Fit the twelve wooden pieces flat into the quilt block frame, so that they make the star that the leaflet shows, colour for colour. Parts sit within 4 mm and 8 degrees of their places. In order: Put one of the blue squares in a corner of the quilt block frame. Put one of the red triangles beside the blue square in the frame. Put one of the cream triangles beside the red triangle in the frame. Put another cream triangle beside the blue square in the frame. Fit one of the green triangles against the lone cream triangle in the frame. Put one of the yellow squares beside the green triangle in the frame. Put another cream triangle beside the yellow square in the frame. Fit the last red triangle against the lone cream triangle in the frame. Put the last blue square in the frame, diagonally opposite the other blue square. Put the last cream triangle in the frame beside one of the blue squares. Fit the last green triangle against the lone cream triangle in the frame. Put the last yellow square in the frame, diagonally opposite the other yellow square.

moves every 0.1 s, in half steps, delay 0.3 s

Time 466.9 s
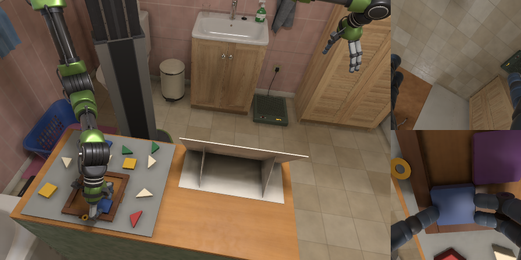C550 R425717344500600500517500599037t500473629i512527631m488527631e393657440 L645629452513599494466510593126t500575645i512426647m488426647e565562476

hold
Rt500507497i500494498m500494498
Rt500501500i500499500m500499500
Rt500498500i500502500m500502500
Rt500497500i500503500m500503500
Rt500496500i500504500m500504500
hold
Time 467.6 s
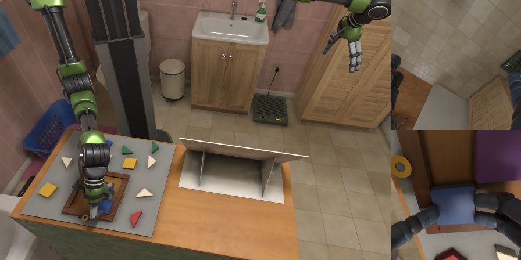C550 R426718343500600500517500599037t500473629i512527631m488527631e393657440 L645629452513599494466510593126t500575645i512426647m488426647e565562476

Rt500498500
hold
R497496501
R497490501
R497482501t500499501
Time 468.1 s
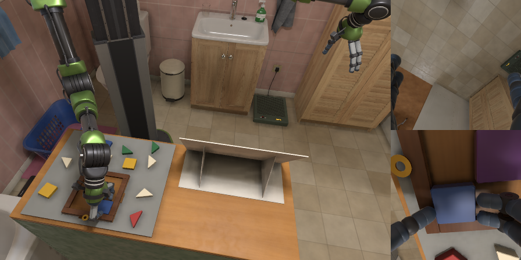C550 R426718343500600500517500599045t500469629i512531631m488531631e393657440 L645629452513599494466510593126t500575645i512426647m488426647e565562476

R496476502
R496476502
hold
hold
hold
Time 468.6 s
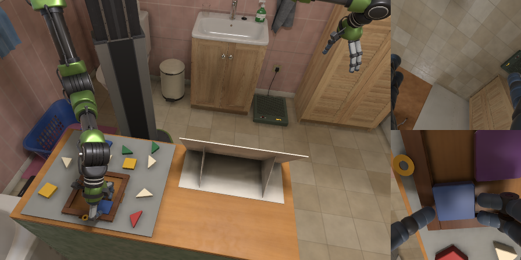C550 R426716343500600500517500599046t500468630i512531631m488531631e393657440 L645629452513599494466510593126t500575645i512426647m488426647e565562476

hold
hold
hold
R497494501 L494492503
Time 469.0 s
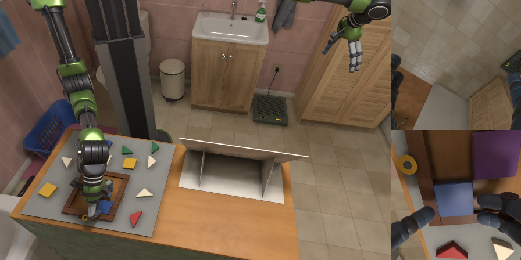C550 R426714343500600500517500599046t500468630i512531631m488531631e393657440 L645629452513599494466510593126t500575645i512426647m488426647e565562476

R497480501e503480495 L494480503e501492498
R497466501e503464495 L494464503e501476498
R497456501e502452497 L493454505e501464498
R496462502e502458497 L491460504e501470498
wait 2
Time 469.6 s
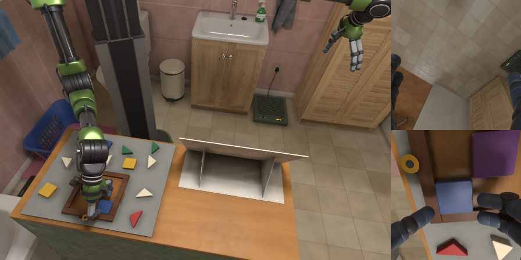C550 R426711343500600500517500599046t500468630i512531631m488531631e393655440 L645626452513599494466510593126t500575645i512426647m488426647e565560476

hold
hold
R493498512500502500500
R485498531500506500500
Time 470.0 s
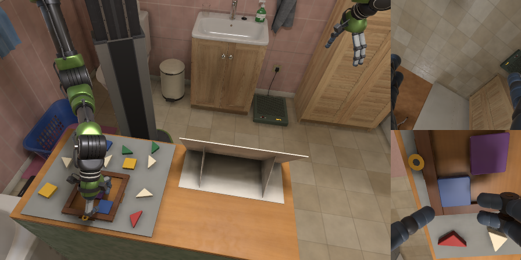C550 R426707343500600500517500599046t500468630i512531631m488531631e393650440 L645622452513599494466510593126t500575645i512426647m488426647e565555476

R466500564500516500500
R448498595500524500500
R433500625500530500500 L493496505
R428502643503534499500
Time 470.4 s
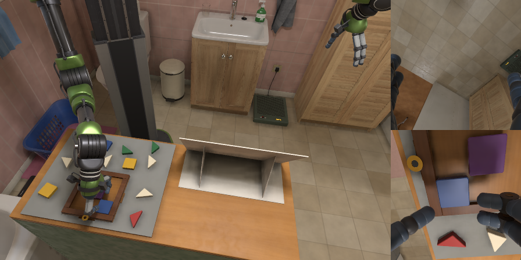C550 R425707344500600500518500598046t500468630i512531631m488531631e392650441 L645622452513599494466510593126t500575645i512426647m488426647e565555476

R425504653503536499500
R423508656503538499500
R424512654502538501500
R424516650502536501500
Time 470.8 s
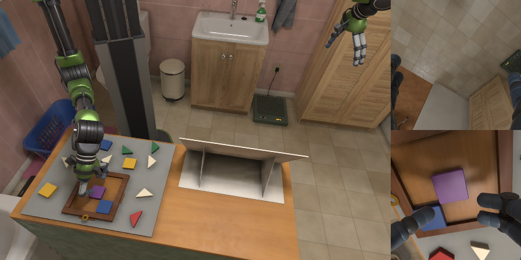C550 R417707361500600499532500595046t500468630i512531631m488531631e385656457 L645622452513599494466510593126t500575645i512426647m488426647e565555476

R432518632502532501500
R444520611502526501500
R459520576502518501500
R472520549502512501500
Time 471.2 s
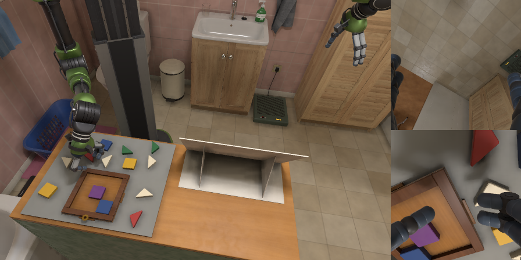C550 R405709386501600500551500586046t500468630i512531631m488531631e375659479 L645622452513599494466510593126t500575645i512426647m488426647e565555476

R484516523
hold
hold
R496500502
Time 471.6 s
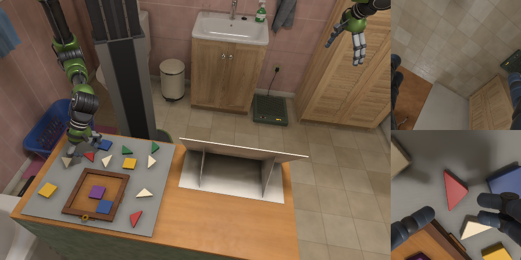C550 R397712400500600500561500579046t500468630i512531631m488531631e369657492 L645622453513599494466510593126t500575645i512426647m488426647e565555476

hold
hold
R498510499501498498500t500505500i500495500m500495500
R499520497501496498500
R499528495t500505500i500495500m500495500
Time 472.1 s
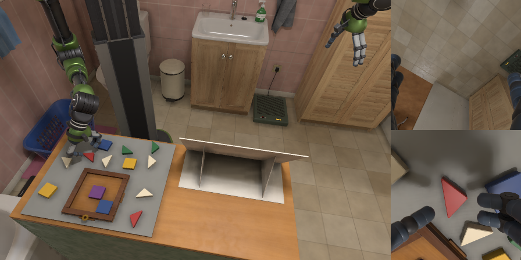C550 R396713402500600501562499579046t500468630i512531631m488531631e369657493 L645622452513599494466510593126t500575645i512426647m488426647e565555476

R498532496t500504498i500497499m500497499
R498528499t500501500i500499500m500499500
R496524502
hold
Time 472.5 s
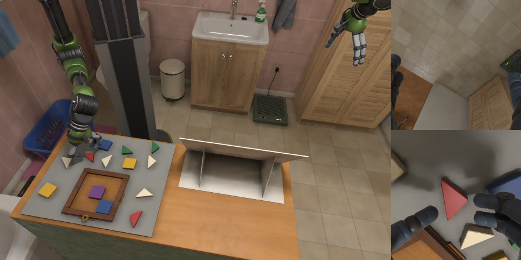C550 R397716401501600501561499580037t500472630i512527631m488527631e369657492 L645622452513599494466510593126t500575645i512426647m488426647e565555476

R496510502
hold
hold
hold
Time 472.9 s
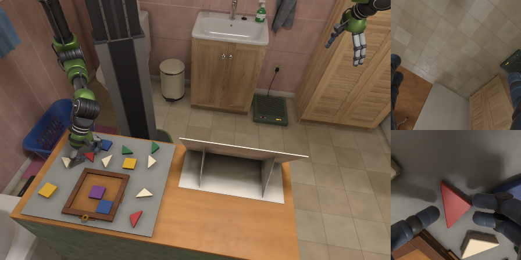C550 R397720401501600501560499580036t500473630i512526631m488526631e369657492 L645622452513599494466510593126t500575645i512426647m488426647e565555476

hold
Rt500505500i500495500m500495500
hold
Rt500505500i500495500m500495500
Rt500505500i500495500m500495500
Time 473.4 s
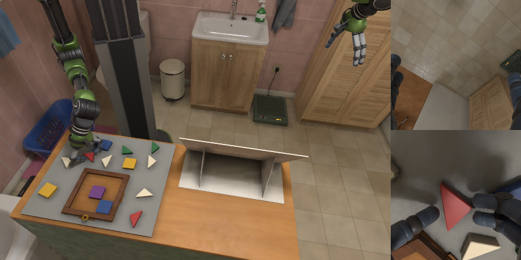C550 R396720401501600501560499580036t500473630i512526631m488526631e369657492 L645622452513599494466510593126t500575645i512426647m488426647e565555476

Rt500505500i500495500m500495500
Rt500505500i500495500m500495500
Rt500505500i500495500m500495500
Rt500500499i500495500m500500499
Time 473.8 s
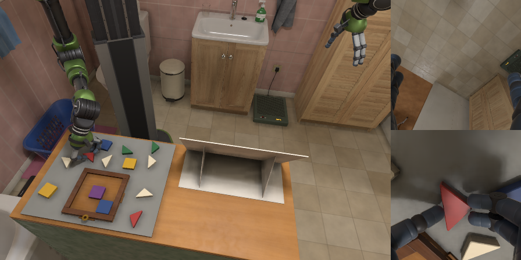C550 R396720401501600501560499580023t500480630i512520631m488520631e369657492 L645622452513599494466510593126t500575645i512426647m488426647e565555476

R497498501t500504497i500497498m500497498
Rt500504497m500497498
Rt500506498i500497498m500496499
R498496499t500507497i500496498m500495498
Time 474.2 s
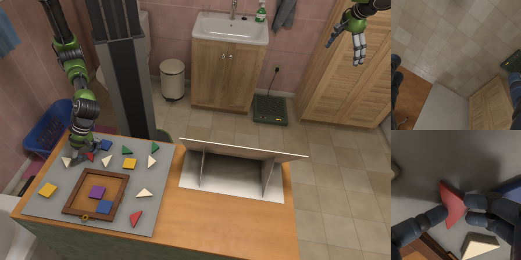C550 R397720401501600501560499580017t500482630i512516631m488517631e369657492 L645622452513599494466510593126t500575645i512426647m488426647e565555476

R498494499
R497490501i500495498m500494498
R497484501t500508496i500494497m500493497
R496476502
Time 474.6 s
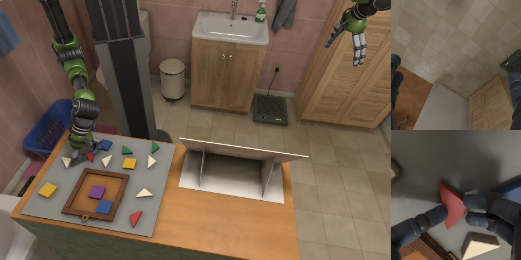C550 R397720401501600501560499580017t500483629i512516631m488518631e369657492 L645622452513599494466510593126t500575645i512426647m488426647e565555476

R496470502
R497466501t500509495i500493497m500492497
R497470501
R497480501t500511494i500492496m500491496
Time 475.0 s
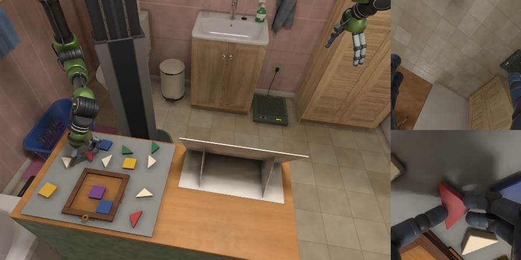C550 R396717401501600501560499580017t500483629i512516631m488518631e369657492 L645622452513599494466510593126t500575645i512426647m488426647e565555476

hold
hold
hold
hold
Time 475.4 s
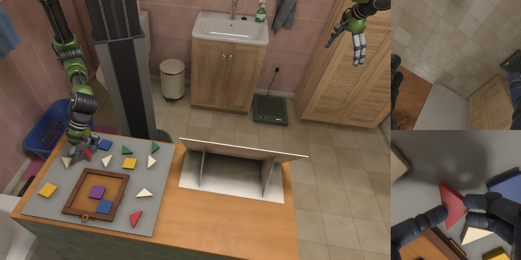C550 R396713401501600501560499580017t500483629i512516631m488518631e369657492 L645622452513599494466510593126t500575645i512426647m488426647e565555476

R502494488500502500500
R510490471500504500500
R521486436498510499500
R532486403498516499500
R544486375498520499500
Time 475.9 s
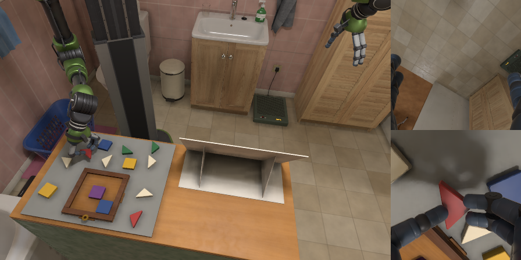C550 R396713400501600501560499580017t500483629i512516631m488518631e369657492 L645622452513599494466510593126t500575645i512426647m488426647e565555476

R550488360498524499500
R551490354498524499500t500512493
R548494355498524499500t500513492i500490495m500489495
R543498364498524499500t500514491i500489494m500488494
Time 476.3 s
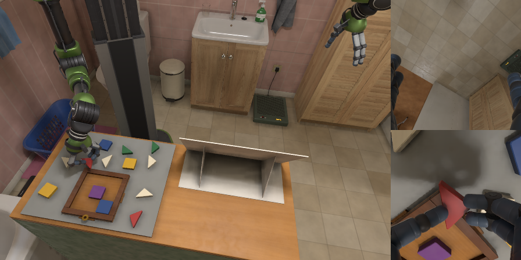C550 R402711385501600500567499574017t500483629i512516631m488518631e376659479 L645622452513599494466510593126t500575645i512426647m488426647e565555476

R539502375498522499500
R532506396497518501500
R525510420497514501500
R515514446
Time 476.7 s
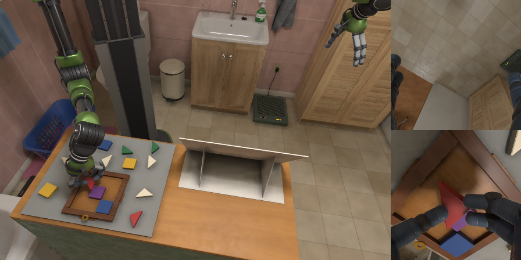C550 R410710362501600500577499564017t500483629i512516631m488518631e386656455 L645622452513599494466510593126t500575645i512426647m488426647e565555476

R507514467498506499500
hold
hold
R498500499498500499500
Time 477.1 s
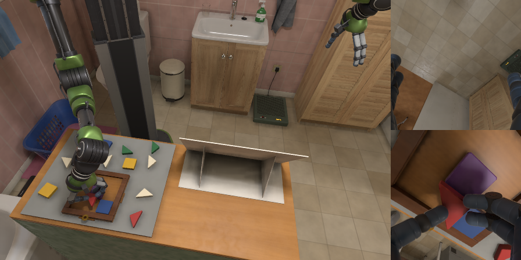C550 R415712349501600499581500558017t500483629i512516631m488518631e393650439 L645622452513599494466510593126t500575645i512426647m488426647e565555476

hold
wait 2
R499504502
R502508501
R502512501
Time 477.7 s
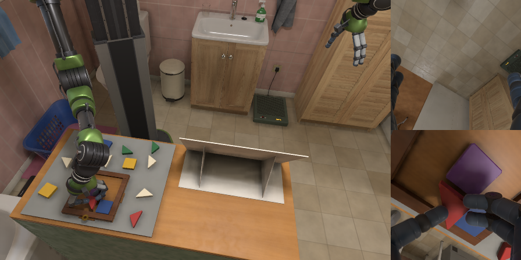C550 R415713347502600498582500558017t500483629i512516631m488518631e394648437 L645622452513599494466510593126t500575645i512426647m488426647e565555476

R500514500
R499514502
R499510502
R501506503
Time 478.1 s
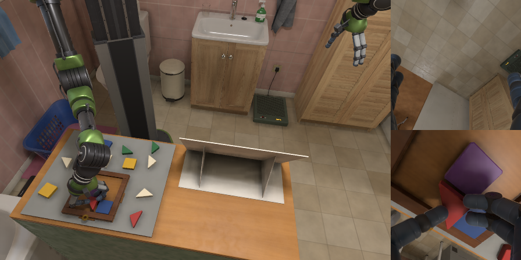C550 R416715347501600499582500558017t500483629i512516631m488518631e394648437 L645622452513599494466510593126t500575645i512426647m488426647e565555476

R505502503
hold
R502500504
hold
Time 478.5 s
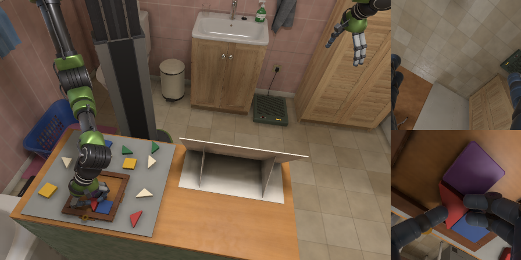C550 R416716347501600498582500558017t500483629i512516631m488518631e394648437 L645622452513599494466510593126t500575645i512426647m488426647e565555476

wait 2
Rt500511494i500492496m500491496
Rt500504498i500497499m500497499
Rt500499500i500501500m500501500
Rt500498500i500502500m500502500
Rt500496500i500504500m500504500
Rt500493500i500508500m500507500
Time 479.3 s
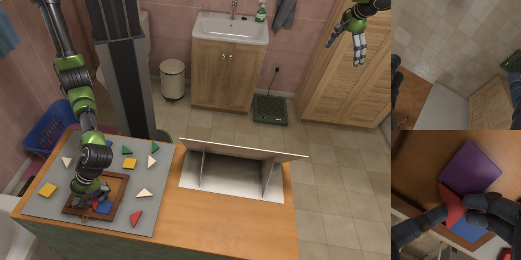C550 R417717347502600498582500558017t500483629i512516631m488518631e394648437 L645622452513599494466510593126t500575645i512426647m488426647e565555476

Rt500492500i500508500
hold
hold
hold
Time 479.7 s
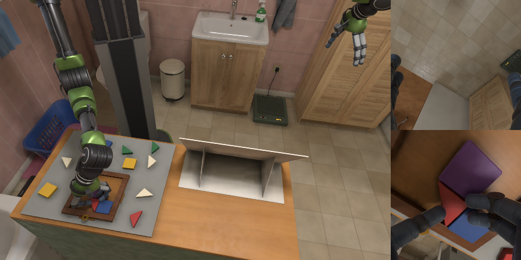C550 R417717347502600498582500558022t500480629i512519631m488520631e394648437 L645622452513599494466510593126t500575645i512426647m488426647e565555476

R497496501
R497484501
R495472504
R479466520500498500500
R460468542
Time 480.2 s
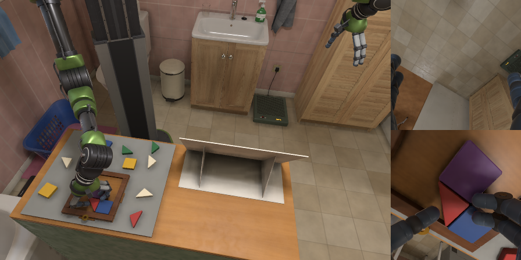C550 R417717347502600498582500558035t500473629i512526631m488525631e394648437 L645622452513599494466510593126t500575645i512426647m488426647e565555476

R436474567502498501500
R418478587
R404484600
R397490605503498499500
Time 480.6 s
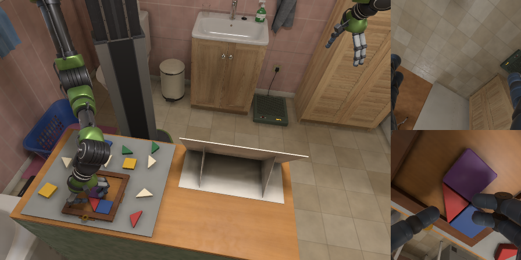C550 R414712350501600498581500558035t500473629i512526631m488525631e393650440 L645622452513599494466510593126t500575645i512426647m488426647e565555476

R395494611
R396498613502498501500
R398502614
R402506612502498501500
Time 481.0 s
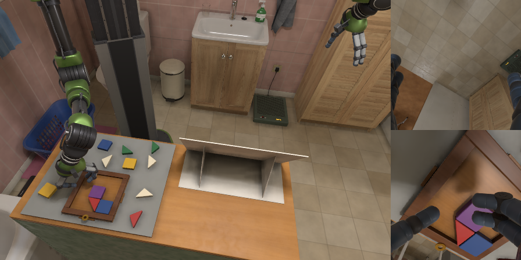C550 R401709364501600499581499559035t500473629i512526631m488525631e384656456 L645622452513599494466510593126t500575645i512426647m488426647e565555476

R413512600502498501500
R427516583
R448518558
R466518536
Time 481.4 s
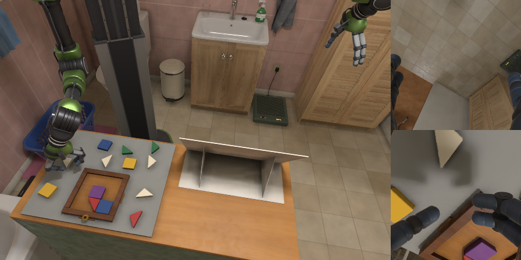C550 R385709382501600500580499560035t500473629i512526631m488525631e377659476 L645622452513599494466510593126t500575645i512426647m488426647e565555476

R482512520
hold
hold
hold
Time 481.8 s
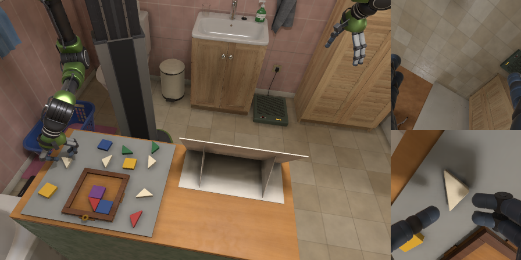C550 R375712393501600500580499560035t500473629i512526631m488525631e375658489 L645622453513599494466510593126t500575645i512426647m488426647e565555476

R499510502
R502520501
R502530501
R500532500
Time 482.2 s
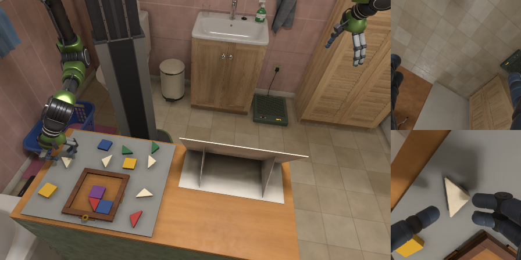C550 R374713394501600500580499560035t500473629i512526631m488525631e375658490 L645622452513599494466510593126t500575645i512426647m488426647e565555476

R497530501
R497524501
R497516501
R498510503
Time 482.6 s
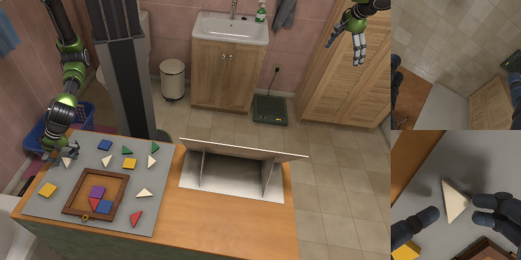C550 R375717394501600501580499560035t500473629i512526631m488525631e375658490 L645622452513599494466510593126t500575645i512426647m488426647e565555476

hold
hold
R497500501
hold
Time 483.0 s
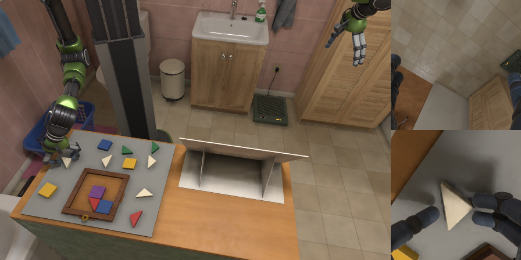C550 R375720394501600500580499560035t500473629i512526631m488525631e375658489 L645622452513599494466510593126t500575645i512426647m488426647e565555476

hold
Rt500505500i500494499m500494499
R497500501
Rt500505500
Rt500505500i500495500m500495500
Rt500505500i500495500m500495500
Rt500505500
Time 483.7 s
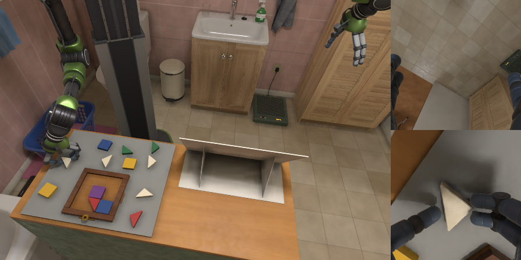C550 R375720394501600500580499560028t500476629i512522631m488522631e375658490 L645622452513599494466510593126t500575645i512426647m488426647e565555476

Rt500505500i500495500m500495500
Rt500501500i500499500m500499500
Rt500503498i500497498m500497498
Rt500504497m500496497
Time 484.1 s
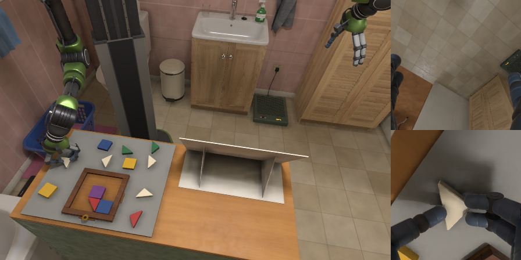C550 R375720394501600500580499560018t500482629i512517631m488517631e375658490 L645622452513599494466510593126t500575645i512426647m488426647e565555476

Rt500506497i500495498m500495498
R497500501m500494498
R499498502t500507497i500494498
R499496502m500493497
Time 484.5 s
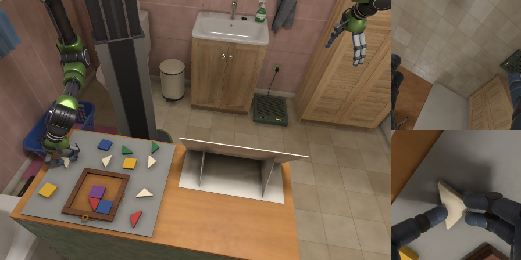C550 R375720394501600500580499560017t500482629i512517631m488517631e375658490 L645622452513599494466510593126t500575645i512426647m488426647e565555476

R499494502t500508496i500493497
R497490501
R497484501t500509495m500492496
R497476501
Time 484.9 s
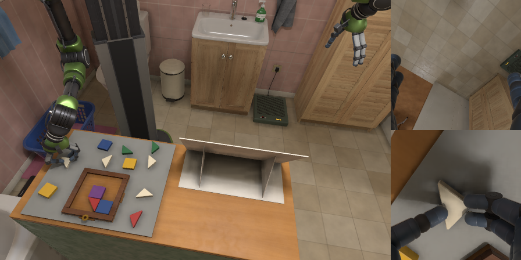C550 R375720394501600500580499560017t500482629i512517631m488517631e375658490 L645622452513599494466510593126t500575645i512426647m488426647e565555476

R499470502t500510495i500492496
R499464502
R499468502t500511494i500491496m500491496
Rt500512493i500491495m500490495
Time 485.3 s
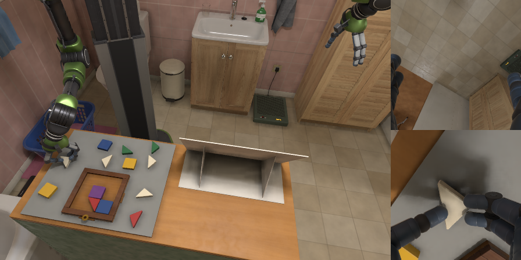C550 R375718394501600500580499560017t500482629i512517631m488517631e375658490 L645622452513599494466510593126t500575645i512426647m488426647e565555476

hold
hold
Rt500513492i500489495m500489494
hold
